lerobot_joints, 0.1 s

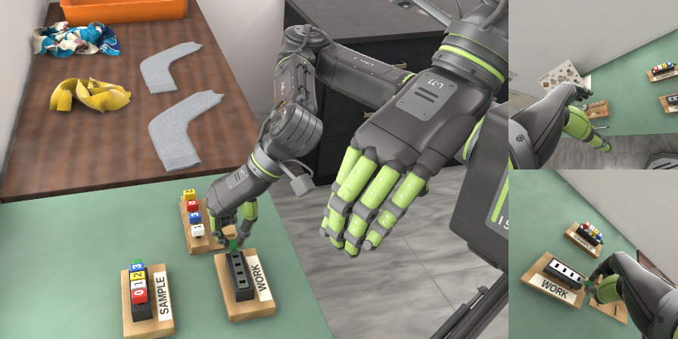R joints 116 77 -112 131 61 -80 77, 416 -328 64, -2 -2 -100, 94 -35 -1, 1, tips 16 35 125, 16 58 125, 7 45 63, -10 43 56, -22 42 51. L joints 126 8 -75 84 88 -105 75, 425 -40 344, 0 0 -100, -100 0 0, 96, tips 15 12 123, 21 -106 124, 4 -106 125, -13 -107 122, -28 -104 102. Torso joints 255. Base. Camera 731 193 649, -46 -67 -59, -83 56 1
{"right_j1.pos": 116.3, "right_j2.pos": 76.7, "right_j3.pos": -112.4, "right_j4.pos": 131.3, "right_j5.pos": 60.8, "right_j6.pos": -80.2, "right_j7.pos": 76.8, "right_grip.pos": 2, "right_thumb_x.pos": 16.5, "right_thumb_y.pos": 35.2, "right_thumb_z.pos": 124.6, "right_index_x.pos": 16.4, "right_index_y.pos": 58.4, "right_index_z.pos": 125.4, "right_middle_x.pos": 6.6, "right_middle_y.pos": 44.8, "right_middle_z.pos": 62.9, "right_ring_x.pos": -10.0, "right_ring_y.pos": 42.8, "right_ring_z.pos": 55.9, "right_little_x.pos": -22.0, "right_little_y.pos": 42.2, "right_little_z.pos": 50.6, "left_j1.pos": 126.2, "left_j2.pos": 8.3, "left_j3.pos": -74.5, "left_j4.pos": 84.1, "left_j5.pos": 87.6, "left_j6.pos": -105.2, "left_j7.pos": 75.4, "left_grip.pos": 100, "left_thumb_x.pos": 15.0, "left_thumb_y.pos": 12.0, "left_thumb_z.pos": 123.1, "left_index_x.pos": 21.1, "left_index_y.pos": -105.7, "left_index_z.pos": 124.2, "left_middle_x.pos": 4.0, "left_middle_y.pos": -106.2, "left_middle_z.pos": 125.3, "left_ring_x.pos": -12.6, "left_ring_y.pos": -106.9, "left_ring_z.pos": 121.5, "left_little_x.pos": -28.2, "left_little_y.pos": -104.4, "left_little_z.pos": 102.2, "t1.pos": 255.2, "forward.pos": 0.0, "left.pos": 0.0, "turn_left.pos": 0.0}

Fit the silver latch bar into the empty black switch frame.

{"right_j1.pos": 115.9, "right_j2.pos": 76.3, "right_j3.pos": -112.4, "right_j4.pos": 131.0, "right_j5.pos": 60.6, "right_j6.pos": -80.2, "right_j7.pos": 77.5, "right_grip.pos": 0, "right_thumb_x.pos": 17.3, "right_thumb_y.pos": 44.5, "right_thumb_z.pos": 122.0, "right_index_x.pos": 17.7, "right_index_y.pos": 48.6, "right_index_z.pos": 122.2, "right_middle_x.pos": 6.6, "right_middle_y.pos": 44.9, "right_middle_z.pos": 62.9, "right_ring_x.pos": -10.1, "right_ring_y.pos": 43.0, "right_ring_z.pos": 55.9, "right_little_x.pos": -21.7, "right_little_y.pos": 42.2, "right_little_z.pos": 50.5, "left_j1.pos": 126.2, "left_j2.pos": 8.3, "left_j3.pos": -74.5, "left_j4.pos": 84.1, "left_j5.pos": 87.6, "left_j6.pos": -105.2, "left_j7.pos": 75.4, "left_grip.pos": 100, "left_thumb_x.pos": 15.0, "left_thumb_y.pos": 12.0, "left_thumb_z.pos": 123.1, "left_index_x.pos": 21.1, "left_index_y.pos": -105.6, "left_index_z.pos": 124.2, "left_middle_x.pos": 4.0, "left_middle_y.pos": -106.2, "left_middle_z.pos": 125.3, "left_ring_x.pos": -12.6, "left_ring_y.pos": -106.9, "left_ring_z.pos": 121.5, "left_little_x.pos": -28.2, "left_little_y.pos": -104.4, "left_little_z.pos": 102.2, "t1.pos": 255.2, "forward.pos": -0.2, "left.pos": 0.0, "turn_left.pos": 0.0}
